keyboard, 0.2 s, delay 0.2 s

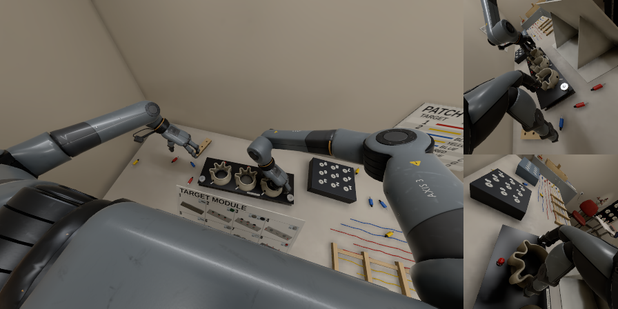R 194 662 275, 0 100 1, 80 0 -60, 96, tips 16 -11 122, 29 103 124, 6 105 125, -13 40 66. L -215 580 386, -1 100 0, -98 -1 19, 96, tips 17 11 122, 29 -104 124, 6 -104 125, -13 -40 67. Base. Head 17 57. Camera 757, 0 84 54, 100 0 0

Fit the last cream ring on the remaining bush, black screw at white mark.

R> r2
